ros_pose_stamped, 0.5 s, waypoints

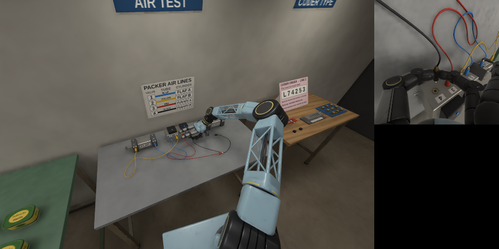R 813 -70 48, 0 58 -82, -13 81 57, 6, tips 0 -17 157, 30 126 156, 0 13 160, -30 125 156. Base. Camera 22 181 915, 73 -19 -65, -26 -97 0
pose: {position: {x: 0.8134, y: -0.0703, z: 0.0485}, orientation: {x: -0.062, y: 0.951, z: 0.301, w: 0.022}}
gripper: {position: 0.0061}
thumb: {thumb_x: 0.0000, thumb_y: -0.0165, thumb_z: 0.1573}
index: {index_x: 0.0303, index_y: 0.1255, index_z: 0.1558}
middle: {middle_x: 0.0000, middle_y: 0.0129, middle_z: 0.1597}
ring: {ring_x: -0.0303, ring_y: 0.1255, ring_z: 0.1560}
base: {forward: 0.0000, left: 0.0000, turn_left: 0.000}

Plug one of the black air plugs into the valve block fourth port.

pose: {position: {x: 0.8369, y: -0.0623, z: 0.0449}, orientation: {x: -0.048, y: 0.949, z: 0.309, w: 0.028}}
gripper: {position: 0.0000}
thumb: {thumb_x: 0.0000, thumb_y: -0.0041, thumb_z: 0.1493}
index: {index_x: 0.0303, index_y: 0.1258, index_z: 0.1556}
middle: {middle_x: 0.0000, middle_y: -0.0091, middle_z: 0.1463}
ring: {ring_x: -0.0303, ring_y: 0.1258, ring_z: 0.1557}
